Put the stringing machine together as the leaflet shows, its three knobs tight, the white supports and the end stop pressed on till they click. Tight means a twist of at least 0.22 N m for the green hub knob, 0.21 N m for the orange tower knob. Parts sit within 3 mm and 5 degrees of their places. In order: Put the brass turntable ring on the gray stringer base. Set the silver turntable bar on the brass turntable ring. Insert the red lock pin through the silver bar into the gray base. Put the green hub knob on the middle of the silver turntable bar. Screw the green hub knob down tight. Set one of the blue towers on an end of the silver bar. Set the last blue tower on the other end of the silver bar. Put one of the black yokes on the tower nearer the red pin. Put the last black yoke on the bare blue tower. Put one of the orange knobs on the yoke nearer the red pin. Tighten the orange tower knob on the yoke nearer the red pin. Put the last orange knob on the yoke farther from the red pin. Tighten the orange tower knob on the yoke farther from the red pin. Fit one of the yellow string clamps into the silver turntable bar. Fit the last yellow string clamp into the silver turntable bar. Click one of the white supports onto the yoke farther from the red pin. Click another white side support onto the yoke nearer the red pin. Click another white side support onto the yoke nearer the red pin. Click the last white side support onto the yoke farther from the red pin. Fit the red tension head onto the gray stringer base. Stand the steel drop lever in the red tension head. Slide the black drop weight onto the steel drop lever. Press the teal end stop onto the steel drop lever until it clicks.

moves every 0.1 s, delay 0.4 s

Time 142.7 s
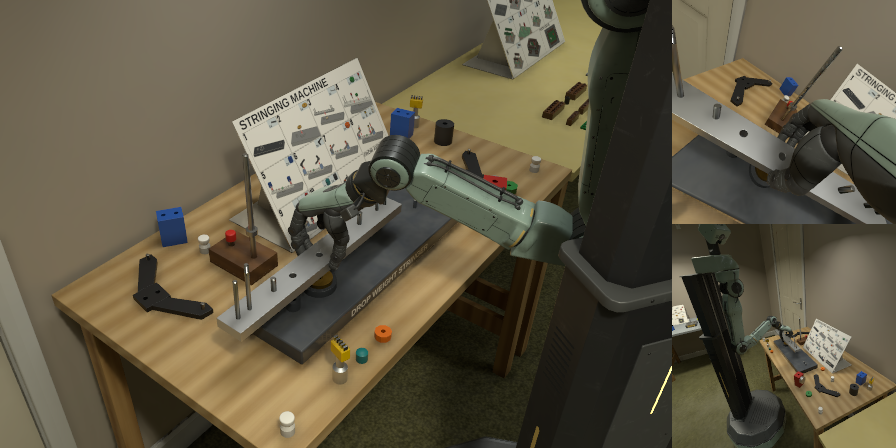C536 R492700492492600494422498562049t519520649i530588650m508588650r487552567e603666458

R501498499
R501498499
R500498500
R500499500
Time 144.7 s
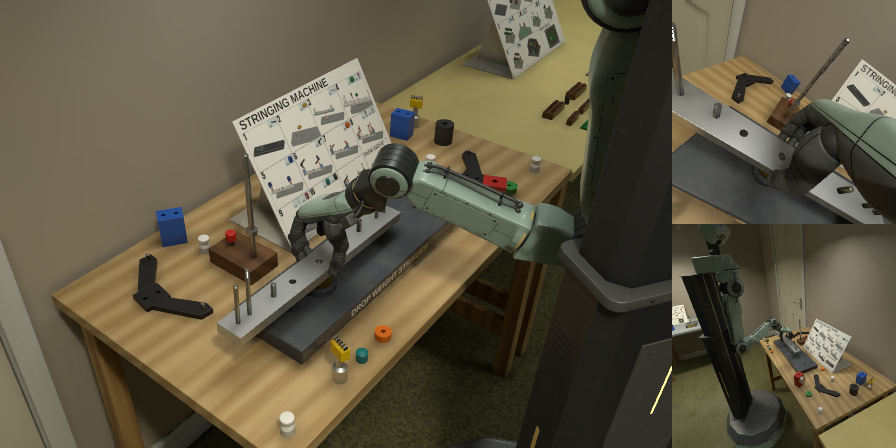C536 R492703492492600494422497562049t519520649i530588650m508588650r487552567e604666458

R501494499
R501495499
R501497499
R501498500
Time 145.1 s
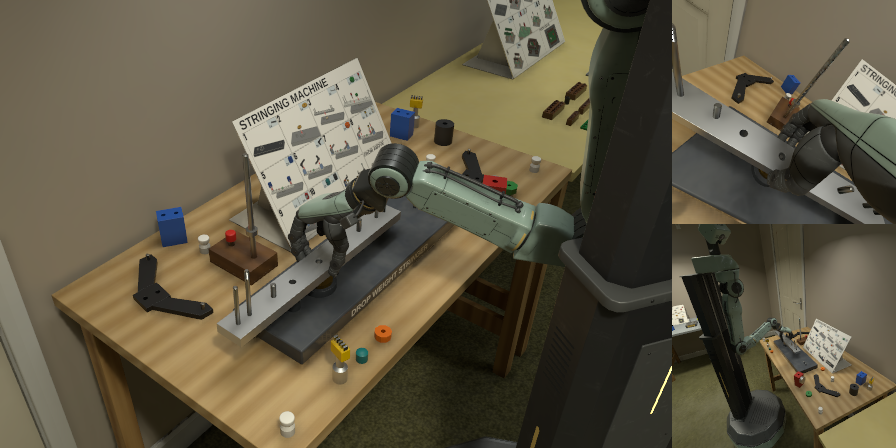C536 R492703492492599494422497562049t519520649i530588650m508588650r487552567e604666458

R501498500
R501498500
R501498499
R500498500
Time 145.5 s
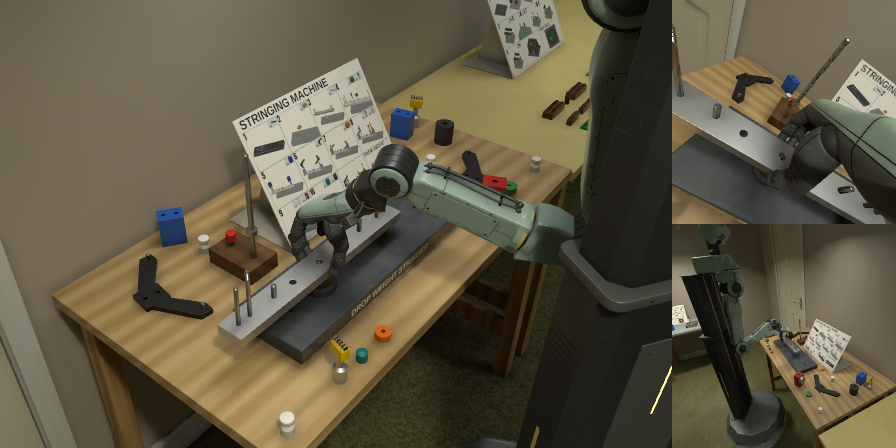C536 R492703491492600494422497562049t519520649i530588650m508588650r487552567e605666458

R500498500
R500497500
R501497500
R501497500
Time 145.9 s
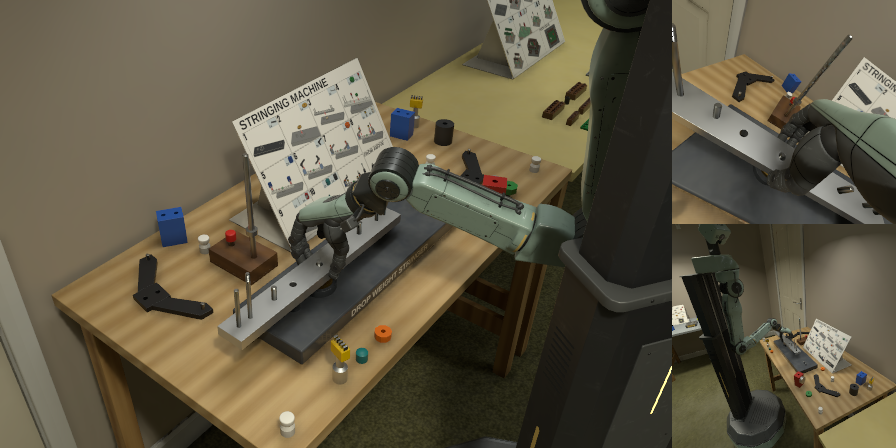C536 R492705491492600494422498562049t519520649i530588650m508588650r487552567e605666457

R501498500
R501498500
hold
R501497500
